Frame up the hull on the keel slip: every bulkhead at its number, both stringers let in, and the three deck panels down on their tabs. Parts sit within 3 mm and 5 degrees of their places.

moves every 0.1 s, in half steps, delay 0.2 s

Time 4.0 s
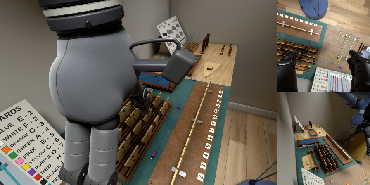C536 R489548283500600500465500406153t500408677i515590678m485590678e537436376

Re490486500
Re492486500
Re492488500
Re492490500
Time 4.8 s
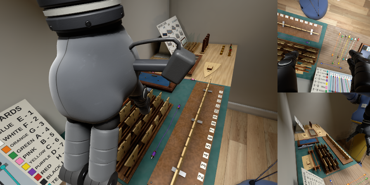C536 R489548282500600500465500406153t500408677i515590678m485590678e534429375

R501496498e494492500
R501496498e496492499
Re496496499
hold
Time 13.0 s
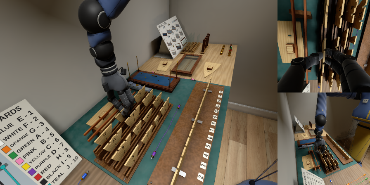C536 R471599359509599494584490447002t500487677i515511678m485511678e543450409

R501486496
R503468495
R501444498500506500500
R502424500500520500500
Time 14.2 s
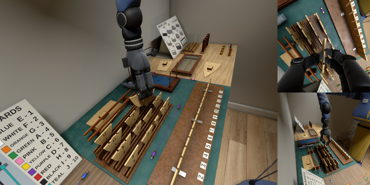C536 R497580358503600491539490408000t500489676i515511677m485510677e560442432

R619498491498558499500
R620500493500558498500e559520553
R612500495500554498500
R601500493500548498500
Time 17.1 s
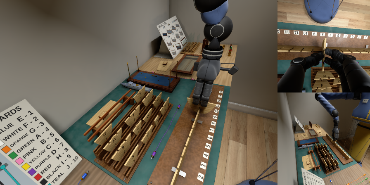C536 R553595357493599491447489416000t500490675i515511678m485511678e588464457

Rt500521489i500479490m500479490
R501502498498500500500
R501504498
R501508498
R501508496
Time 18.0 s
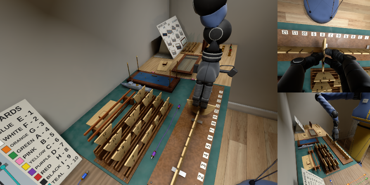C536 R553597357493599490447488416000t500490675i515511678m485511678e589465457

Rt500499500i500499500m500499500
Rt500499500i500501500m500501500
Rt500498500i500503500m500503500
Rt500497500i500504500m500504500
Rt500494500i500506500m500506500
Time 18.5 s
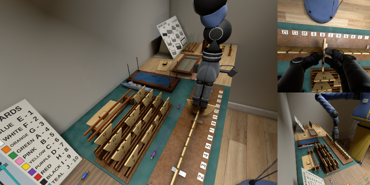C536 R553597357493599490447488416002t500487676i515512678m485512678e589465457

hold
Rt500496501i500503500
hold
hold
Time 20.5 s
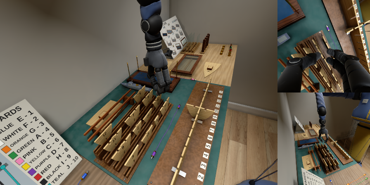C536 R510589378505599490550488414016t500480676i515518678m485519678e575447448

R443498527502460501500e459488459
R453498520502466501500
R467506515502476501500
R476506510500488502500
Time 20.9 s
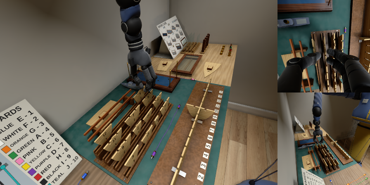C536 R495589385508599493577489437016t500480676i515518678m485519678e566443439

R489508505500496500500
hold
R501500496
hold
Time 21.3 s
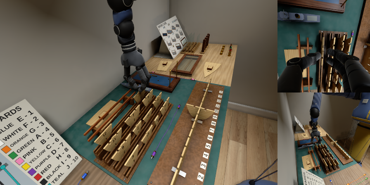C536 R489591388509599494584489447016t500480676i515518678m485519678e562443435

hold
R502506500
R504516499
R504524499
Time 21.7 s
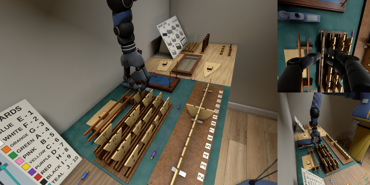C536 R489592388509599494584489447016t500480676i515518678m485519678e562444435

R501524498
R502520500
R504514499
hold
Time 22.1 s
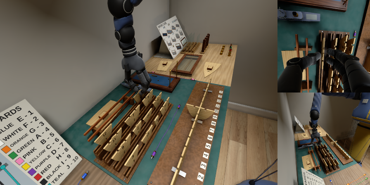C536 R489597388509599494584489447016t500480676i515518678m485519678e561448434

R501500498
hold
hold
Rt500504500i500496500m500495500
Rt500505500i500495500
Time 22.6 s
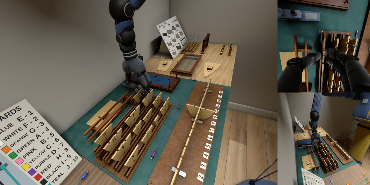C536 R489599388509599494584489447016t500480676i515518678m485519678e561449434

Ri500495500m500494500
Rt500505500i500495500m500494500
Rt500505500i500495500m500494500
Ri500495500m500494500
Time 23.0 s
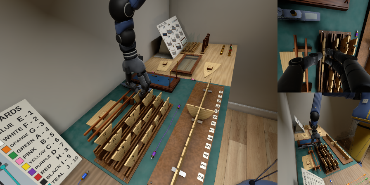C536 R489599388509599494584489447007t500485676i515514678m485513678e561449434

R501494498t500501499i500499499m500498499
R501478498t500510495i500492496m500492496
R501460498t500520490i500485493m500485492
R505438495502512500500t500526486i500480491m500480490e508466508
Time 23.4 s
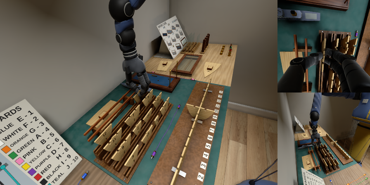C536 R489598388509599494584489447002t500486677i515511678m485510679e561449434

R513430486502526500500i500481491e516466516
R533442467500540500500i500481491m500480490e528482528
R555468449500552500500
R567486438500556500500
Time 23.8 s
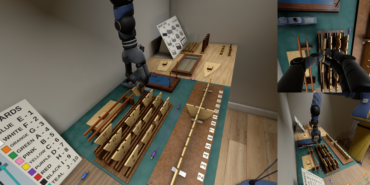C536 R492585385507600493573490433000t500488676i515510678m485509678e566441439

R570494433500556498500
R570498433498556499500e527528526
R568498434498556500500
R570498433500556500500
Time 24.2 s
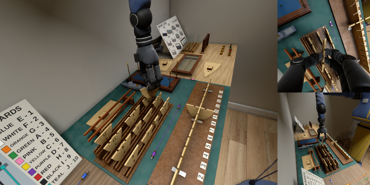C536 R505583374504600491545490411000t500488676i515510678m485509678e571444444

R572498433500556498500
R569498431498556499500e508526506
R567500432498554499500e502524501
R564496435500552500500e498522499
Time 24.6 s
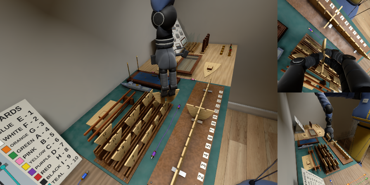C536 R520583360500600490505490401000t500488676i515510678m485509678e575450448

R561496439500550500500e494526493
R556498445500546498500e492524494
R552502452500540498500e490520492
R542502461500532498500
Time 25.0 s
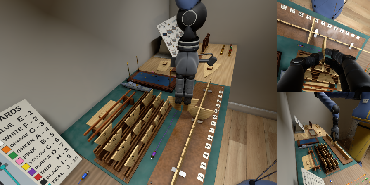C536 R533583348496599491468490406000t500488676i515510678m485509678e574454447

R533508469500526498500
R521512478
R513514486500504500500
R506508492
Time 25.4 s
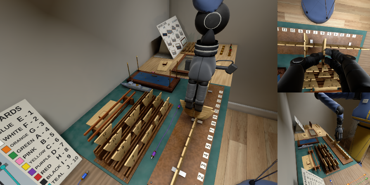C536 R541585340495599491448490415000t500489676i515510678m485509678e571458444

hold
hold
hold
R501498498498500500500
R502502500
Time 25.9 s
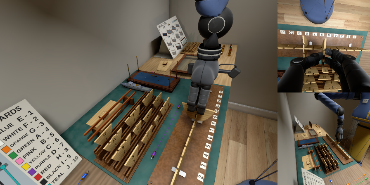C536 R542587339494599491447490416000t500488676i515510678m485509678e570460443

R502510500498498500500
R500518498
R500526498
R501530498
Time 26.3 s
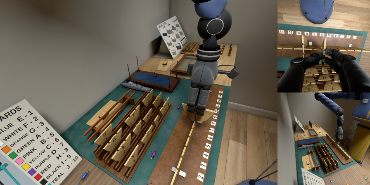C536 R542589340494599490448489415000t500489676i515510678m485509678e572463444

R501528496
R501522496
R501510498
hold
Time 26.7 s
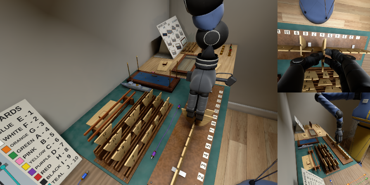C536 R542595339495599490448489415000t500489676i515510678m485509678e572467444

hold
R500500498500500502500
hold
R500504498
R500506498e503500503
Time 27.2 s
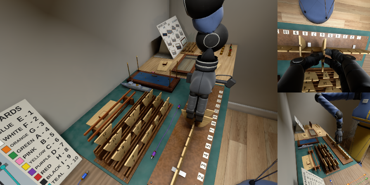C536 R542596340494599490448488415000t500489676i515510678m485509678e572468444

R501510498
R501510498
R501510498
hold
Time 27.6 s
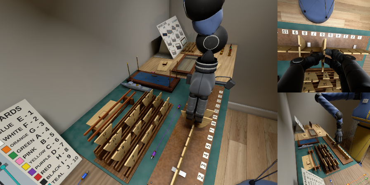C536 R542597340494599490448488415000t500489676i515510678m485509678e572468443

hold
hold
Rt500512495i500490496m500490496
Rt500500499i500499500m500499500
Rt500499500i500501500m500501500
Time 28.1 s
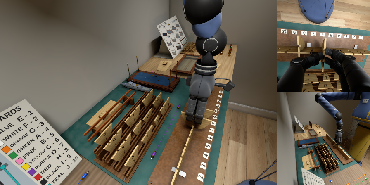C536 R542599340494599490448488415000t500489676i515510678m485509678e572469443

Rt500498500i500503500m500503500
Rt500497500i500504500m500504500
Rt500494500i500507500m500507500
Rt500494500
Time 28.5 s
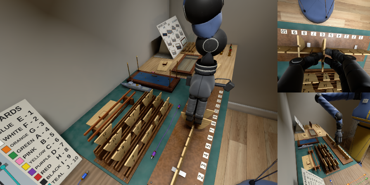C536 R542599340494599490448488415003t500486676i515512678m485511678e572469443

Rt500497500i500504500
hold
hold
R500488498
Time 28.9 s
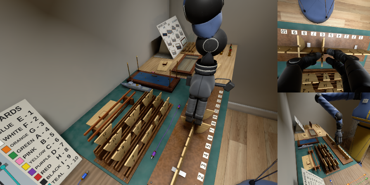C536 R542599340494599490448488415016t500480676i515518678m485518678e572469443

R498470499500498500500
R483462496500488500500
R455466493500474500500
R425478490500460500500e472468478
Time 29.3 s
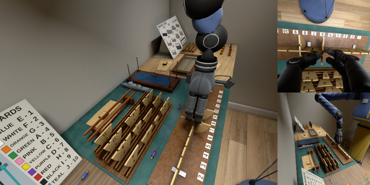C536 R541595340494599490449488415016t500480676i515518678m485518678e572468444

R405490491500450500500e463474466
R394496489502446500500e454476458
R392496490502446501500e450478449
R392494488500444502500e449476445
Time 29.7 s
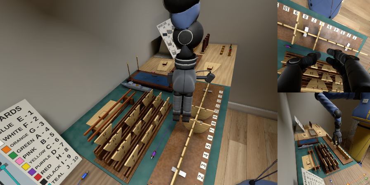C536 R524592338497599488478488403016t500480676i515518678m485518678e566461439

R390494488500444502500e448480439
R390496488500444502500e446480431
R390496488500444502500
R390496488500444502500
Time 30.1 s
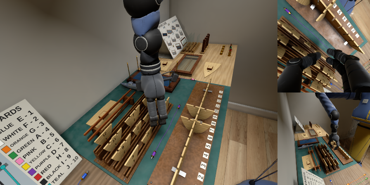C536 R501592336502599488519488402016t500480676i515518678m485518678e555456427

R394500487502446501500
R400498488502450501500e447486404
R410496487501454504500e453486411
R421496491501458504500
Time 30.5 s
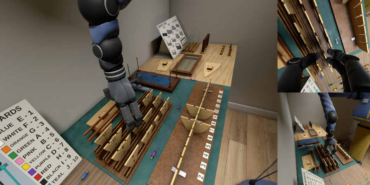C536 R478592334507599490556488418016t500480676i515518678m485518678e543452409

R431498495503464503500
R443502494502470501500
R451500494502474501500
R464504495500482502500
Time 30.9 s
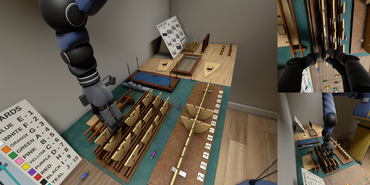C536 R460592332509599493579488440016t500480676i515518678m485518678e534450387

R476508496500490502500
R489508497
R497504497
hold
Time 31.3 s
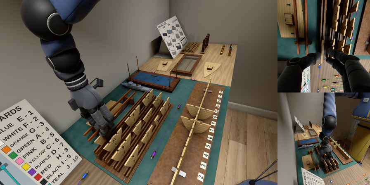C536 R454593331510599494584489447016t500480676i515518678m485518678e531452380

hold
hold
hold
R502514500
R502528500
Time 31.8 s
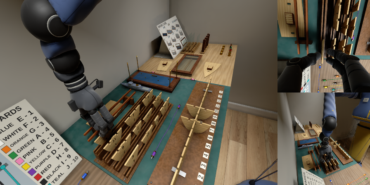C536 R453594331509599494584489447016t500480676i515518678m485518678e531452380

R504532499
R502522500
R503512497
hold
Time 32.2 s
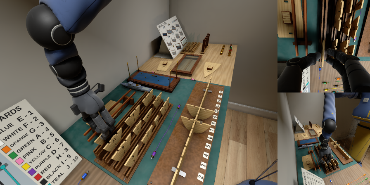C536 R454599332509599494584489447016t500480676i515518678m485518678e531455379

hold
hold
Rt500503501i500496500m500495500
Rt500504501i500495500m500494500
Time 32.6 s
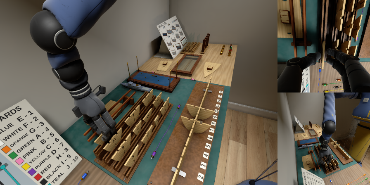C536 R454600332509599494584489447016t500480676i515518678m485518678e531457379

Rt500504500i500495500
Rt500506500i500495500m500494500
Rt500506500i500495500m500494500
Rt500505500i500495500m500494500
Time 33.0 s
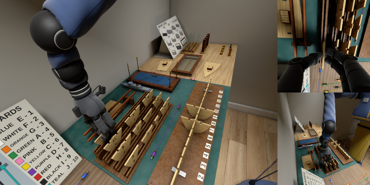C536 R454600332509599494584489447006t500485677i515513678m485512679e531457379

R501494498t500501499i500499500m500498499
R502478500t500511495i500493497m500491496
R504458499t500521490i500485493m500484492
R511436503500508502500t500527485i500480490m500479489
